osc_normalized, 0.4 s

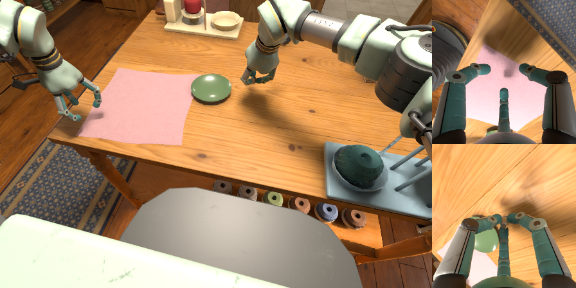R 668 35 875, 32 13 -94, -87 -35 -34, 14, tips 0 -13 146, 13 7 146, -15 8 146. L 440 503 860, 1 0 -100, 39 92 0, 56, tips 0 38 146, 31 -17 146, -30 -17 146. Camera 95 20 1333, 54 13 -83, 23 -97 0

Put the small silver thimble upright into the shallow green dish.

[-0.070, 0.555, -0.054, 0.007, -0.031, 0.216, 0.99, 0.000, 0.000, 0.000, 0.000, 0.000, 0.000, 0.000, 0.000, 0.000, 0.003, 0.003, 0.000, 0.000, 0.000, 0.000, 0.15, 0.000, 0.000, 0.000, 0.000, 0.000, 0.000, 0.000, 0.000, 0.000]
